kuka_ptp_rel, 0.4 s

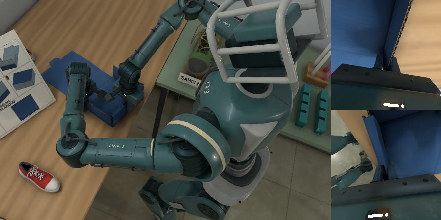R joints 101 -4 -122 89 104 -58 -7, 386 69 834, 0 0 -100, 100 6 0, 13. L joints 69 33 -81 82 72 -86 -128, 516 175 815, 0 2 -100, -6 100 2, 14. Torso joints 372. Base. Camera -31 585 1838, 25 -50 -83, -78 -61 13

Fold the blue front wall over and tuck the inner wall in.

R: PTP_REL {A1 0.21, A2 -0.04, A3 0.00, A4 0.37, A5 -0.13, A6 0.07, A7 0.42}
R: GRIP(9.3)
L: PTP_REL {A1 1.64, A2 1.09, A3 1.03, A4 2.51, A5 0.93, A6 -2.21, A7 1.28}
L: GRIP(16.6)
